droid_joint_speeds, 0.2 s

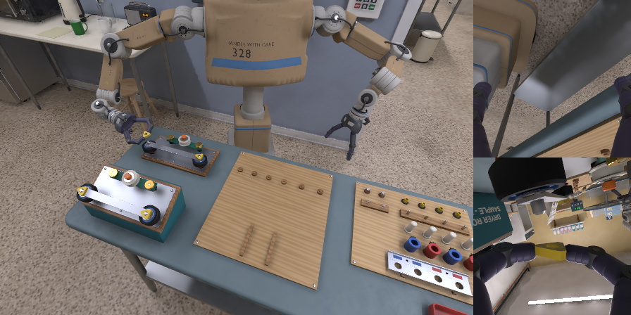R joints -9 78 -51 70 41 71 0, 293 -440 994, 49 85 -20, -79 53 29, 23, tips 0 -22 130, 0 17 130. L joints 30 66 -42 117 -78 -15 -33, 292 340 916, 9 -24 -97, 94 34 0, 126, tips 0 75 146, 0 -74 147. Torso joints 608. Base. Camera 1078 -120 1653, -70 3 -71, 4 100 0

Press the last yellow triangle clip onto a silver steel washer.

[-0.32, 0.00, 0.33, 0.09, 0.09, -0.05, 0.74, 0.93, 0.000, 0.000, 0.000, 0.000, 0.000, 0.000, 0.00, 0.00, 0.00, 0.00, 0.00, 0.00, 0.00, 0.00, 0.000, 0.000, 0.000, 0.000, 0.000, 0.000, 0.000, 0.000, 0.000, 0.00]
